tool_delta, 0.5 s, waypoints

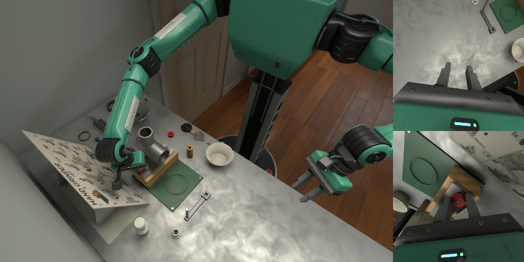R -201 760 433, 22 94 25, -97 25 -7, 31. L 310 601 271, -43 89 -17, -22 8 97, 33. Base. Camera 864, 1 77 63, 100 -2 0

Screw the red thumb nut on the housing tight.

R499500500499500496516 L500500500
